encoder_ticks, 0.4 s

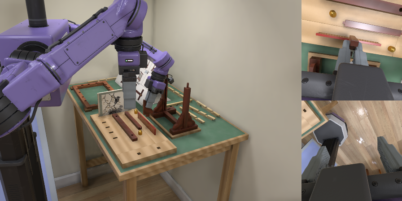R joints 170 89 42 122 -2 -159 106, 349 -383 367, 0 0 -100, 0 -100 0, 94. L joints 84 31 83 89 -43 -101 -72, 460 80 110, -33 -12 -94, -35 94 0, 11. Torso joints 847. Base. Camera 318 -1022 653, 13 90 -43, 99 -13 3
3986,3066,2526,3434,2030,241,3254,94,3004,2402,2992,3059,1556,894,1224,11,847,0,0,2048

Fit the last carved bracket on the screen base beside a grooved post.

3986,3067,2526,3435,2028,242,3254,94,2997,2312,3021,2736,1612,777,1064,0,848,0,0,2048
